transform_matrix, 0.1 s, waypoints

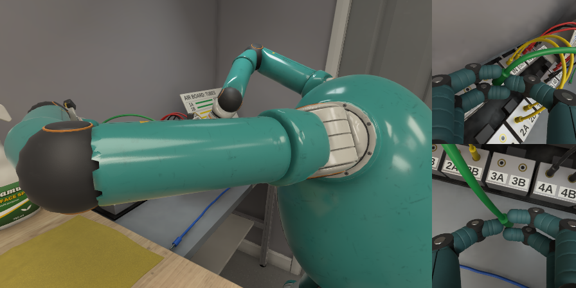R 443 15 954, 50 17 -85, 27 -96 -3, 1, tips 0 -9 129, 12 12 131, -12 6 130. L 642 187 1035, 45 -77 -45, -71 -62 33, 0, tips 0 9 130, 12 -10 132, -12 0 126. Base. Camera 27 624 1262, 44 -84 -33, -88 -47 3
right matrix: 0.821 0.270 0.503 0.443 0.215 -0.963 0.166 0.015 0.529 -0.028 -0.848 0.954; gripper: 0.001; thumb: 0.000 -0.009 0.129; index: 0.012 0.012 0.131; middle: -0.012 0.006 0.130
left matrix: 0.533 -0.713 0.455 0.642 -0.168 -0.616 -0.770 0.187 0.829 0.334 -0.448 1.035; gripper: 0.000; thumb: 0.000 0.009 0.130; index: 0.012 -0.010 0.132; middle: -0.012 0.000 0.126
base: 0.000 0.000 0.000

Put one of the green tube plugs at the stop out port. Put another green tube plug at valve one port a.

right matrix: 0.774 0.174 0.609 0.451 0.041 -0.973 0.226 0.042 0.632 -0.150 -0.760 0.962; gripper: 0.000; thumb: 0.000 0.002 0.121; index: 0.012 -0.007 0.116; middle: -0.012 0.011 0.134
left matrix: 0.537 -0.717 0.445 0.645 -0.209 -0.624 -0.753 0.182 0.817 0.312 -0.485 0.986; thumb: 0.000 -0.001 0.122; index: 0.012 0.006 0.122; middle: -0.012 0.001 0.126
